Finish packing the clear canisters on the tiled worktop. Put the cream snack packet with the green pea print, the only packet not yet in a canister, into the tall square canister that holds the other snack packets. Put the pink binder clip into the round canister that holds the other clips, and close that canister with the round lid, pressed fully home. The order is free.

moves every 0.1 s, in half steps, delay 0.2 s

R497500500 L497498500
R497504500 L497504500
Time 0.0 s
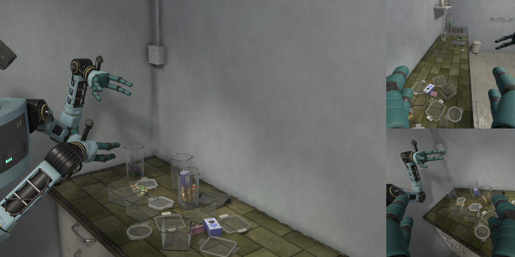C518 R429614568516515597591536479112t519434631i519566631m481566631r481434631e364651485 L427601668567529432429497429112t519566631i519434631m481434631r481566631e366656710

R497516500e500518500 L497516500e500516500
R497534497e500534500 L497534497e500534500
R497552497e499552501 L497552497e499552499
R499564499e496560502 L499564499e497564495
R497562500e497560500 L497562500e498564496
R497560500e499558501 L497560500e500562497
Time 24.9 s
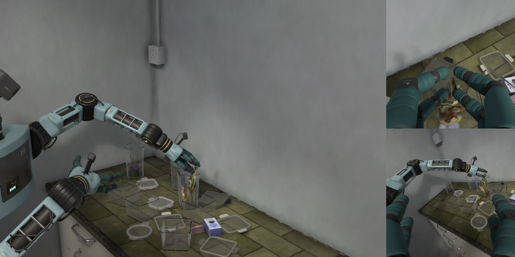C518 R429638568516515597591537479112t519434631i519566631m481566631r481434631e364675485 L501685689577564502508494400012t519515631i519487631m481486631r481514631e390627713

L499496499
hold
hold
hold
hold
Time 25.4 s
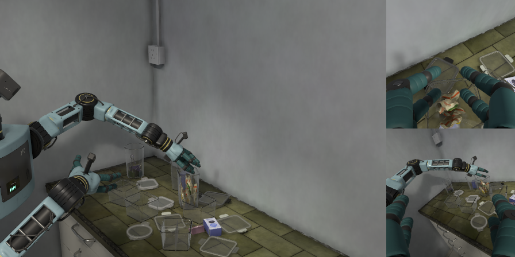C518 R429638568516515597591537479112t519434631i519566631m481566631r481434631e364675485 L501684689577564502508494400026t519521631i519479631m481478631r481522631e390627713

L497498500
L496490499t500502500i500498500m500498500r500502500
L493474499
L483456492t500505500i500494500m500495500r500505500
L464438486
L439432478t500506500i500494500m500494500r500506500
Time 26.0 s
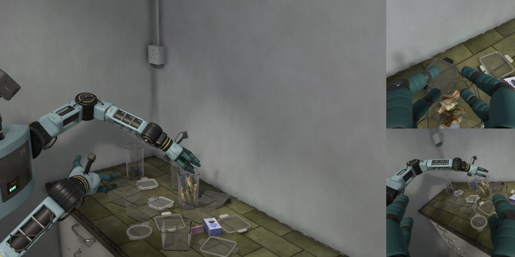C518 R429638568516515597591537479112t519434631i519566631m481566631r481434631e364675485 L501683689577564502508495400029t519523631i519478631m481477631r481523631e389627713

L415436469m500496500
L402448466t500504500i500496500m500496500r500504500
L405462466
L425476473
L452486481
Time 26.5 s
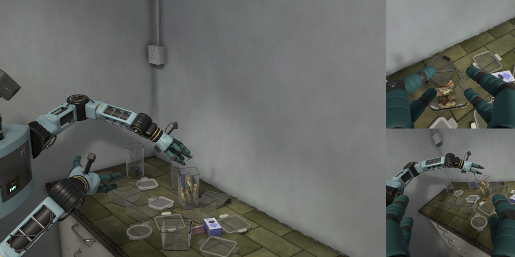C518 R428638568516515598591537479112t519434631i519566631m481566631r481434631e364675485 L490672685577564503508495400042t519529631i519471631m481471631r481529631e379630719

hold
hold
hold
hold
hold
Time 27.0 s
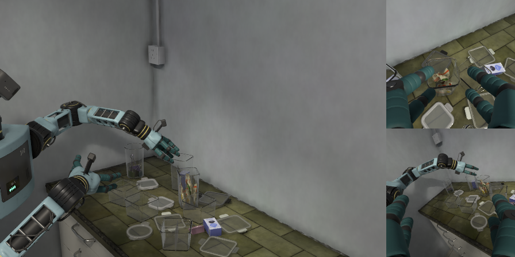C518 R429638568516515597591537479112t519434631i519566631m481566631r481434631e364675485 L481669682577564503508495400045t519531631i519469631m481470631r481530631e373637721

hold
L497500500
L496500502
L495502506497498500500
L493504510496494502500
L491506513492492503500
L489510515489490503500
L488514513486490504500
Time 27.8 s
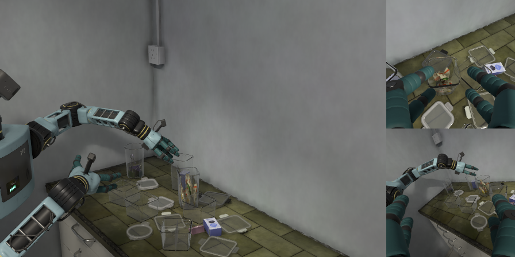C518 R429638568516515597591537479112t519434631i519566631m481566631r481434631e364675485 L480669683577564503509494401045t519531631i519469631m481470631r481530631e373638721

L488518508483490507500
L489522498481492507500e497506500
L491524486479494508500e503496500
L494524473479496508500e511482497
Re499500501 L496522459479498508500e519544493
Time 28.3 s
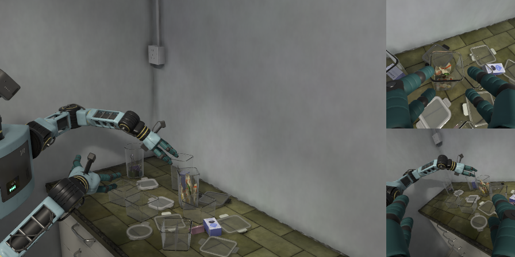C518 R429638568516515597591537479112t519434631i519566631m481566631r481434631e364675485 L478672685574567501515484402045t519531631i519469631m481470631r481530631e371641722

L500518446479502508500e524486492
Re500500500 L499516435482504508500e533570487
Re500498500 L502514426482508508500e540576485
Re503502500 L502508426486508506500e536476487
L502502432491510508500e536440481
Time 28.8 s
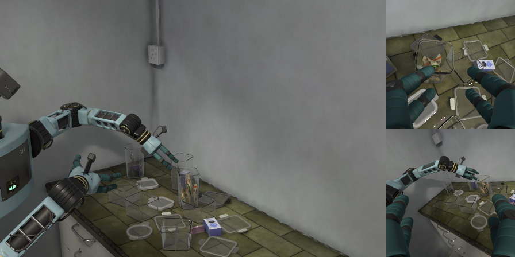C518 R428638568516515597591537479112t519434631i519566631m481566631r481434631e364674485 L478676678571570493517473405045t519531631i519469631m481470631r481530631e373638721

L501496442495508506500
L499496459496506504500
L497496473497504503500
L498496482499504501500
hold
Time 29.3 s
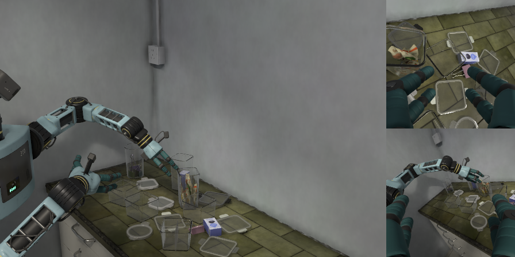C518 R429638568516515597591537479112t519434631i519566631m481566631r481434631e364675485 L479677664567572484513467407045t519531631i519469631m481470631r481530631e380631718

L498498493
hold
hold
hold
hold
